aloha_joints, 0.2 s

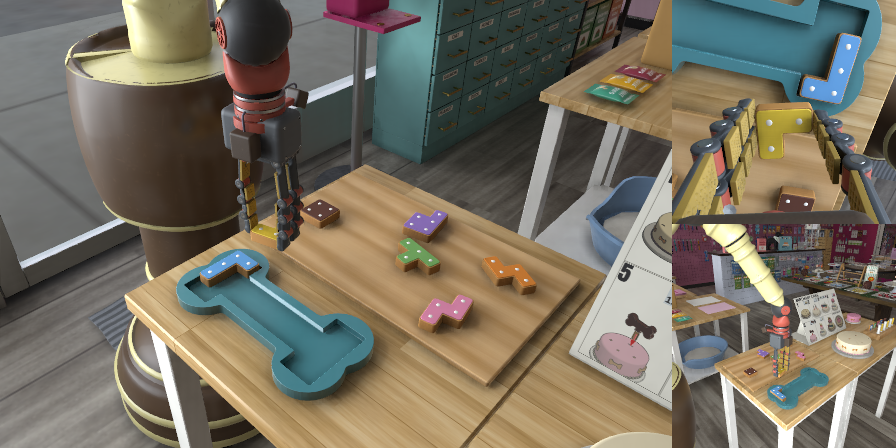R joints 45 17 33 95 1 35 54, 413 -377 98, 0 1 -100, -99 16 0, 50. Torso joints 260. Camera 713 -966 569, -26 77 -58, 94 33 1
[0.782, 0.301, 0.583, 1.653, 0.010, 0.603, 0.943, 0.38, 0.260]

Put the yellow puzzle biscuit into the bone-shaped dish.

[0.843, 0.302, 0.585, 1.653, 0.002, 0.600, 0.977, 0.33, 0.260]
